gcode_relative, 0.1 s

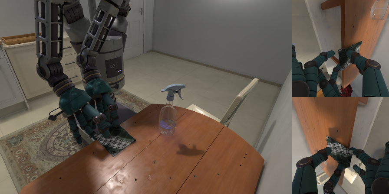R 613 -452 818, 64 15 -75, -75 -7 -66, 70, tips 0 -50 232, 37 164 207, 0 48 235, -37 162 209. L 570 -358 799, 66 -13 -74, 75 -3 67, 46, tips 0 38 232, 37 -164 206, 0 -35 235, -37 -164 207. Camera 1115 -720 1354, -56 64 -53, 74 67 2

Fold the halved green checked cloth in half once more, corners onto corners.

T1 G91 G1 X-0.6 Y0.1 Z0.0 A0.0 B0.0 C0.0 S67.6
T1 M100 (thumb) 0.0 2.5 -0.1
T1 M100 (middle) 0.0 -2.6 0.0
T1 M100 (ring) 0.0 -1.1 0.3
T2 G91 G1 X0.5 Y0.1 Z-0.5 A0.0 B0.0 C0.0 S48.4
T2 M100 (thumb) 0.0 2.3 -0.1
T2 M100 (middle) 0.0 -2.3 -0.4
